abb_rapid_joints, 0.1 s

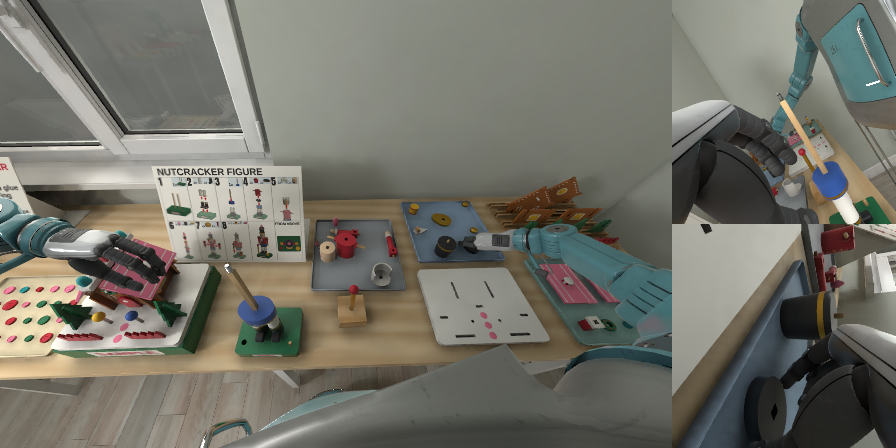R joints 12 62 -24 48 137 -50 -146, 420 -588 20, 54 -22 -81, 39 92 2, 37, tips 15 11 124, 15 83 126, 6 44 74. L joints 60 55 -58 76 142 -95 -80, 391 254 261, -33 -47 -82, 13 84 -53, 43, tips 15 -18 124, 24 -76 126, 7 -76 126. Torso joints 420. Base. Head -16 48. Camera 111 -22 625, 64 -18 -74, -28 -96 0
T_ROB_R: MoveAbsJ [11.8,61.7,-24.0,48.3,136.9,-49.8,-145.6], vmax, fine, tool0;
T_ROB_R: g_MoveTo 37.5;
T_ROB_R: Set_thumb [15.0,10.9,124.4];
T_ROB_R: Set_index [15.5,83.0,125.7];
T_ROB_R: Set_middle [6.1,43.7,74.2];
T_ROB_L: MoveAbsJ [59.7,55.4,-58.1,75.6,141.7,-95.4,-79.7], vmax, fine, tool0;
T_ROB_L: g_MoveTo 42.9;
T_ROB_L: Set_thumb [15.1,-18.1,124.2];
T_ROB_L: Set_index [24.0,-75.9,125.6];
T_ROB_L: Set_middle [6.7,-76.0,125.6];
Set_torso [420.0];
Set_base [0.0,0.0,0.0];
Set_head [-16.0,48.1];

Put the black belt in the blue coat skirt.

T_ROB_R: MoveAbsJ [13.0,60.6,-24.4,46.6,136.2,-50.3,-146.2], vmax, fine, tool0;
T_ROB_R: g_MoveTo 37.6;
T_ROB_R: Set_thumb [15.1,10.8,124.4];
T_ROB_R: Set_index [15.5,83.2,125.7];
T_ROB_R: Set_middle [6.1,43.7,74.3];
T_ROB_L: MoveAbsJ [59.8,55.3,-58.1,75.5,141.7,-95.3,-79.7], vmax, fine, tool0;
T_ROB_L: g_MoveTo 42.6;
T_ROB_L: Set_thumb [15.2,-17.8,124.3];
